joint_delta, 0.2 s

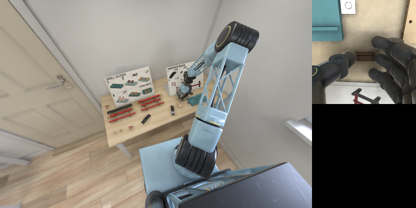R joints 41 50 19 106 -31 29 -96, 634 -288 30, 0 0 -100, -8 100 0, 28, tips 0 -25 175, 30 19 177, 0 27 179, -30 19 177. Torso joints 505. Base. Camera 10 183 907, 56 -16 -81, -27 -96 0

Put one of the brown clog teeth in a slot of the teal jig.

R504489506503504508497485t500507498i500499500m500489497r500499500
